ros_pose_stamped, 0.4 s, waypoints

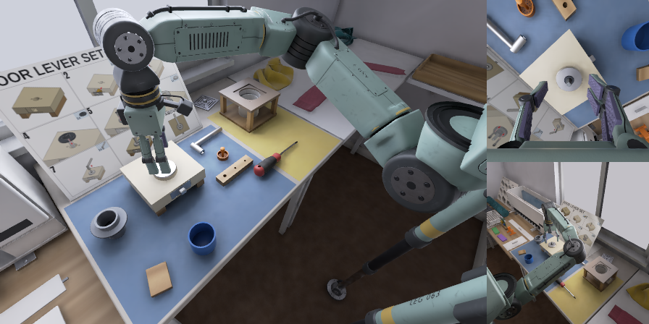R 672 281 123, 1 0 -100, -78 63 -1, 70. Base. Camera 302 421 504, 44 -50 -75, -72 -69 4
pose: {position: {x: 0.6719, y: 0.2814, z: 0.1230}, orientation: {x: -0.430, y: 0.903, z: -0.001, w: 0.004}}
gripper: {position: 0.0703}
base: {forward: 0.0000, left: 0.0000, turn_left: 0.000}

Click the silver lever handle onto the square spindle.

pose: {position: {x: 0.6998, y: 0.2239, z: 0.1294}, orientation: {x: -0.533, y: 0.831, z: -0.025, w: 0.156}}
gripper: {position: 0.0303}
base: {forward: 0.0000, left: 0.0001, turn_left: 0.000}
